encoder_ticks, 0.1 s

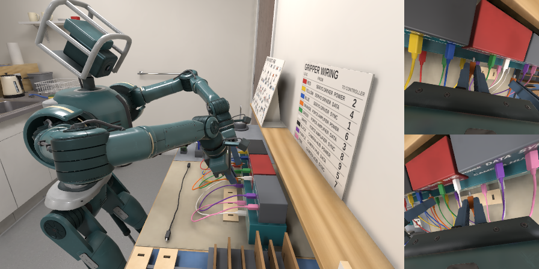R joints 109 47 -108 106 -91 57 -115, 527 -147 124, 39 27 -88, -1 -95 -30, 11. L joints 108 19 -110 89 -86 51 -106, 551 -13 112, 35 -33 -88, -1 -94 35, 11. Torso joints 357. Base. Camera 492 -765 506, -9 93 -36, 100 9 -1
3290,2580,820,3257,1014,2696,745,11,3273,2265,800,3059,1074,2630,841,11,357,0,0,2048

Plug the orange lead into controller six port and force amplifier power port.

3255,2569,807,3258,970,2664,769,0,3273,2266,800,3060,1074,2630,841,0,357,0,0,2048
